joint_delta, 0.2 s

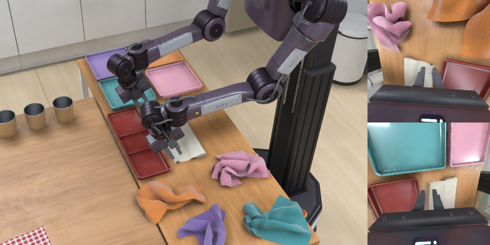R joints 24 -7 -3 62 -10 -109 -73, 489 -134 51, -38 0 -92, -92 1 38, 18. L joints 23 -7 -4 63 -8 -109 -75, 482 131 48, -38 0 -92, 92 -1 -38, 18. Torso joints 791. Base. Camera 1023 1300 1339, -33 -67 -67, -91 42 3

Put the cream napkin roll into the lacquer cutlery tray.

R440503475621492515518500 L445512489621489511506500 B500500500
